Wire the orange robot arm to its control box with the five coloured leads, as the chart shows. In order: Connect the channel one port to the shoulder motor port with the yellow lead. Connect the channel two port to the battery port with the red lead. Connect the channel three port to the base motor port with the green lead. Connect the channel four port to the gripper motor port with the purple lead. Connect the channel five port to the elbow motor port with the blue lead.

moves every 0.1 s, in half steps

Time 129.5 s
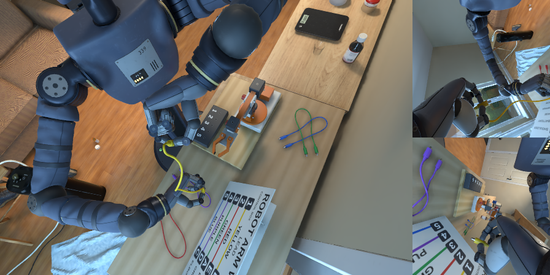C566 R473664279585553491503511599000t518535606i519555608m506543566r491540559l479540553e358644273 L467590289482557420598500479000t519466606i520446608m506455563r490456555l478458551e532577389

R500498500
R500490500m500501498l500501498e500486498 L500490500e500486502
R500474500r499501499e500470498 L500474500e500470502
R500458500e500458498 L500458502e500460500
R500450502e502454498 L500450502e498456500
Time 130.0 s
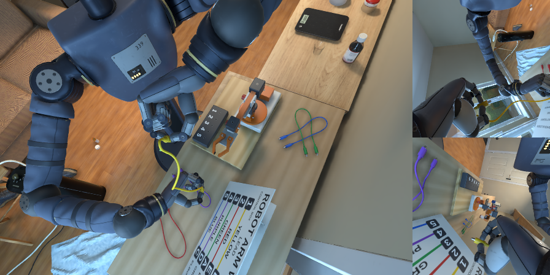C566 R473657279585553491503511599000t518535606i519555608m506544563r490542557l478541551e358638273 L467583289482557420598500479000t519466606i520446608m506455563r490456555l478458551e531572389

R500450502m500501499r500501499l500501500e502456498 L500450502e498456500
R500456500e500460500 L500456500e498458500
R500462500e500462500 L500462500e500460500
R500468500e500462500 L500468500e502462500
R500480502e500470502 L500480500e504472500
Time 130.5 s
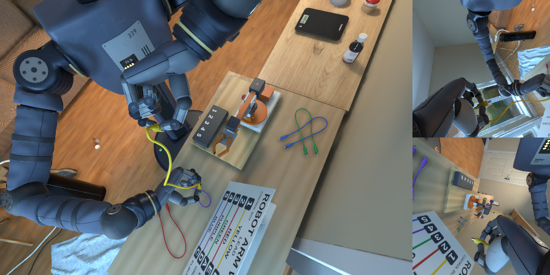C566 R473646279585553491503511599000t518535606i519555608m506545563r490542556l478542551e358627273 L467572289482557420598500479000t519466606i520446608m506455563r490456555l478458551e531560389

hold
R500500500
hold
hold
hold
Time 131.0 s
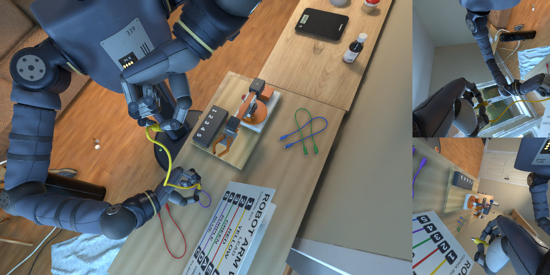C566 R473646279585553491503511599000t518535606i519555608m506545563r490542556l478542551e357625273 L467572288482557420598500479000t519466606i520446608m506455563r490456555l478458551e532559389

hold
R489498507 L489498507
R478500514 L478498514
R459500525 L459500525
R442498536 L444498534
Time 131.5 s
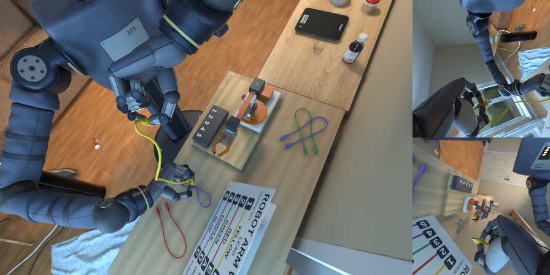C566 R466646283584553491503511599000t518535606i519555608m506545563r490542556l478542551e352624274 L461572292482557420598500479000t519466606i520446608m506455563r490456555l478458551e531557390

R427498544 L429498544
R418500551500498500500 L420498549
R421502553 L420500551
R431504555 L430506550502502500500
R457510561502494502500 L456518551504506500500
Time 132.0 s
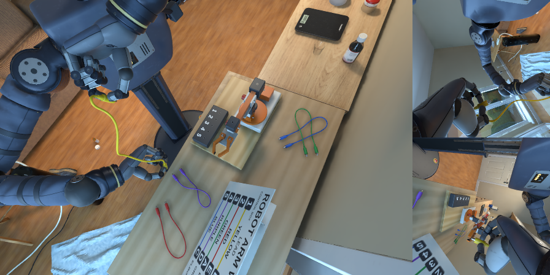C566 R446646297585553492503511599000t518535606i519555608m506545563r490542556l478542551e331617282 L441573306482558420597500478000t519466606i520446608m506455563r490456555l478458551e526548395

R488518569504488504500 L488530549504510500500
R526530575506484505500 L529546548506516499500
R553538583507482505500 L561562547510520497500t500491496
R566544588507480505500 L577574549510520497500
R568546592506480505500 L581578552510520497500t501490495i501509494
